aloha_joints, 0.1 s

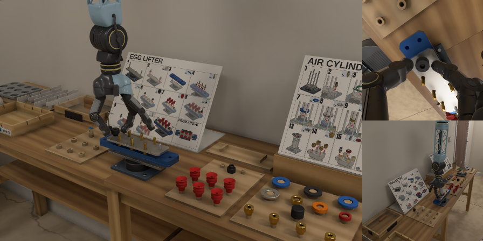R joints -10 71 -2 106 24 4 24, 611 85 898, 0 0 -100, 79 -61 0, 31, tips 0 -29 176, 30 105 171, 0 26 178, -30 106 171. Torso joints 867. Base. Camera -279 -722 1381, 79 50 -36, 53 -85 -1
[-0.182, 1.233, -0.031, 1.847, 0.412, 0.065, 0.420, 0.21, 0.000, -0.029, 0.176, 0.030, 0.105, 0.171, 0.000, 0.026, 0.178, -0.030, 0.106, 0.171, 0.867, 0.000, 0.000, 0.000]

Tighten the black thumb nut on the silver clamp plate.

[-0.182, 1.234, -0.030, 1.846, 0.405, 0.065, 0.413, 0.22, 0.000, -0.030, 0.176, 0.030, 0.122, 0.159, 0.000, 0.027, 0.178, -0.030, 0.121, 0.160, 0.867, 0.000, 0.000, 0.000]
